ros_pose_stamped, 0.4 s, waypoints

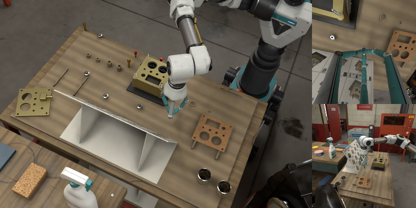R 745 -200 97, -4 -1 -100, 20 98 -2, 2, tips 0 -6 199, 6 3 199, -8 5 199. Base. Camera 1451 65 1250, -51 -24 -83, -51 86 7
pose: {position: {x: 0.7447, y: -0.2003, z: 0.0968}, orientation: {x: -0.100, y: -0.995, z: 0.008, w: 0.021}}
gripper: {position: 0.0020}
thumb: {thumb_x: 0.0000, thumb_y: -0.0063, thumb_z: 0.1986}
index: {index_x: 0.0057, index_y: 0.0032, index_z: 0.1990}
middle: {middle_x: -0.0080, middle_y: 0.0049, middle_z: 0.1991}
base: {forward: 0.0000, left: 0.0000, turn_left: 0.000}

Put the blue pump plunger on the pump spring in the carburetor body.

pose: {position: {x: 0.7031, y: -0.2934, z: 0.1511}, orientation: {x: -0.133, y: -0.989, z: 0.022, w: 0.068}}
gripper: {position: 0.0000}
thumb: {thumb_x: 0.0000, thumb_y: 0.0017, thumb_z: 0.1966}
index: {index_x: -0.0057, index_y: -0.0018, index_z: 0.1945}
middle: {middle_x: 0.0050, middle_y: -0.0022, middle_z: 0.1941}
base: {forward: -0.0001, left: -0.0005, turn_left: 0.000}
